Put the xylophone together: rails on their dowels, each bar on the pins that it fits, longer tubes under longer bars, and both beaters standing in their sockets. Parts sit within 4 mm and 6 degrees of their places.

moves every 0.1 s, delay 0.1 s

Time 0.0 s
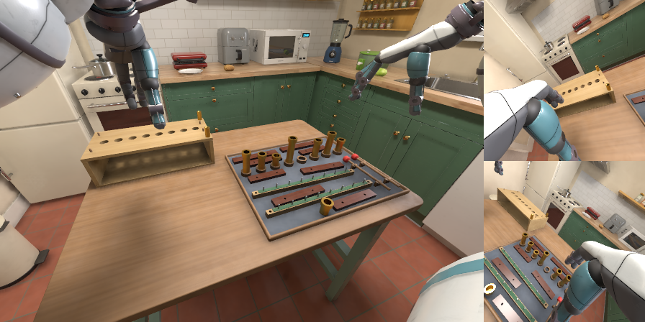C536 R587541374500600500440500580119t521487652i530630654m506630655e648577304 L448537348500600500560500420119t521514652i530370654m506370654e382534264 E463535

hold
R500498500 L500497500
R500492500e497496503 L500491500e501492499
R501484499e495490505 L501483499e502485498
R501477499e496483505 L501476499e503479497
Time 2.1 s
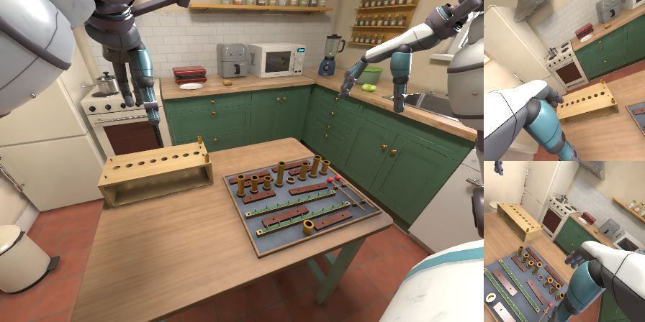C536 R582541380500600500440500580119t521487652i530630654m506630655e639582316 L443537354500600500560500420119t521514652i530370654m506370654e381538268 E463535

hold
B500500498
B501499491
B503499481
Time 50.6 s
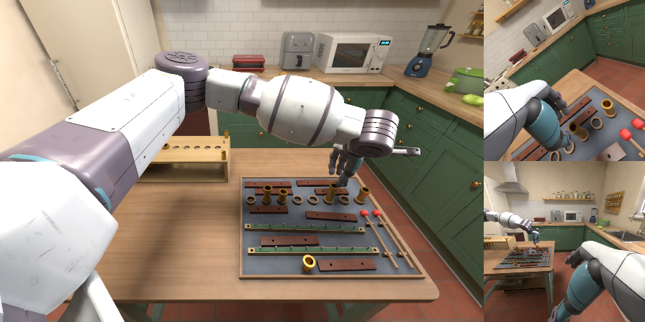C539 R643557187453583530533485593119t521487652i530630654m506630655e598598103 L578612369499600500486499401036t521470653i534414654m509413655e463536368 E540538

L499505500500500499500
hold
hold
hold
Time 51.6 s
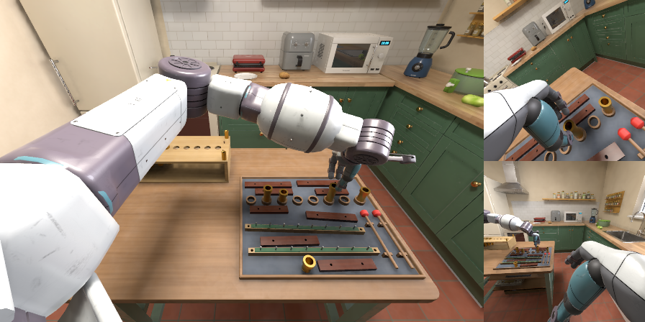C539 R644557187453583530533485593119t521487652i530630654m506630655e599599104 L578617370500600500486500401036t521470653i534414654m509413655e464539368 E540538

L501513501
L500507500
hold
hold
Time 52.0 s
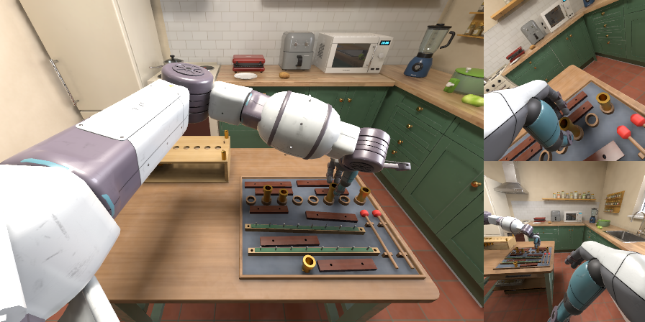C539 R644557187453583530533485593119t521487652i530630654m506630655e599599103 L578621370500600500486500401036t521470653i534414654m509413655e464541368 E540538

hold
Lt500498500i500501500m500502500
Lt500495500i500504500m500505500
Lt500495500i500508500m500505500
Lt500495500i500504500m500505500
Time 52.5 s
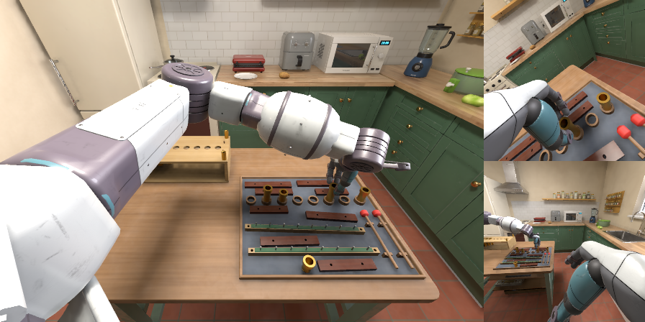C539 R644557187453583530533485593119t521487652i530630654m506630655e599599103 L578621370500600500486500401030t521467653i534417654m509417655e464541368 E540538

Lt500496500i500504500m500505500
Lt500498499i500501500m500501499
Lt500493498i500503499m500503498
Lt501487496i499505498m500505497
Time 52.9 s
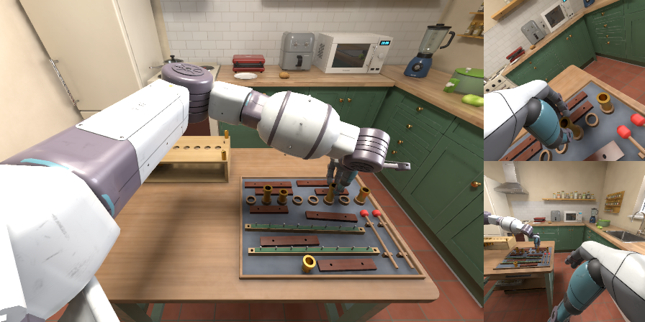C539 R644557187453583530533485593119t521487652i530630654m506630655e599599103 L578621370500600500486500401025t522465653i534421654m509419654e464541368 E540538

Lt501487497m499507498
Lt501487497i499505499
L500497500i499506499
L501490500
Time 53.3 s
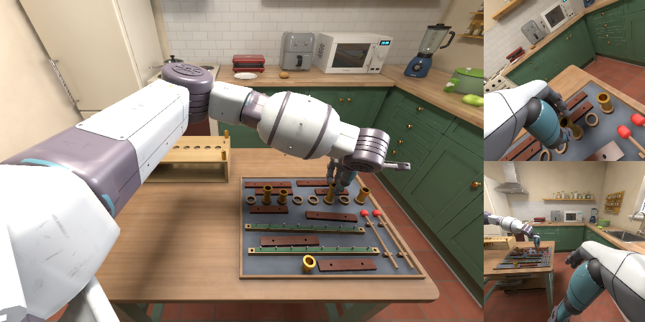C539 R644557187453583530533485593119t521487652i530630654m506630655e599599103 L578621370500600500486500401022t522463653i534421654m508420654e464541368 E540538

L500480500e499488500
L498466500e495479500
L494455502e490475500
L486449504e479476501
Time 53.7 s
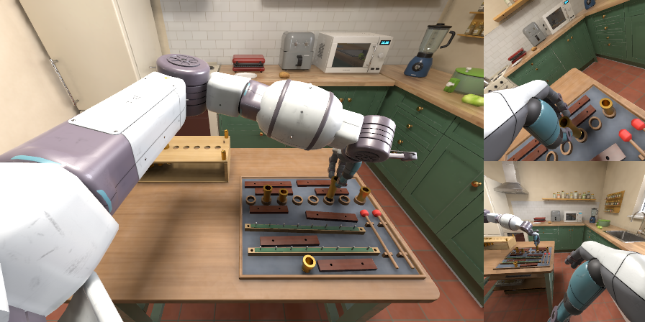C539 R643557187453583530533485593119t521487652i530630654m506630655e598599103 L578611370500600500486500401022t522463653i534421654m508420654e463537368 E540538

L476453508e472478501
L467458511
L460466514
L454476516
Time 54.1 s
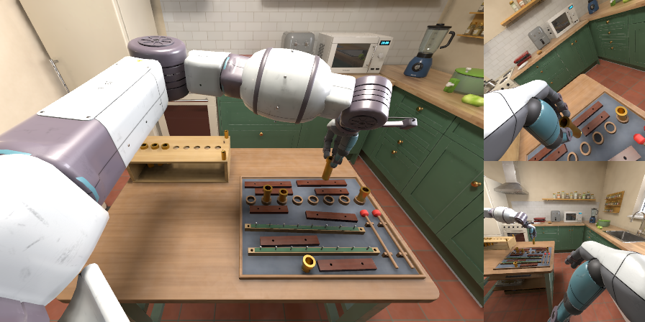C539 R643557187453583531533485593119t521487652i530630654m506630655e598599103 L567592373500600500486500401022t522463653i534421654m508420654e452527368 E540538

Re500500500 L450483517e446495497
L447489517e445496494
L446491517e444501492
L446493517e443506490
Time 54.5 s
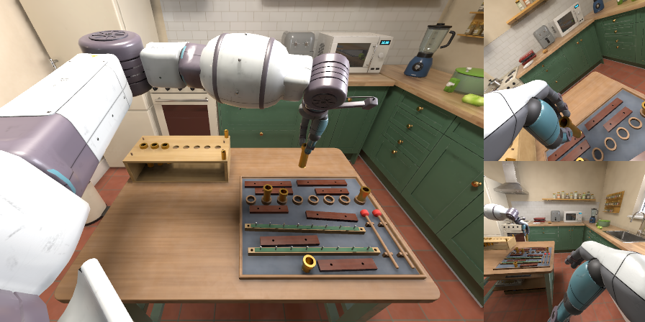C539 R643556187453583530533485593119t521487652i530630654m506630655e599598103 L546585380500600500485500401022t522463653i534421654m508420654e430524367 E540538

L446492518e445505487
Re499499500 L447496517e446506485
L449497517e448508483
L449496517e449509480
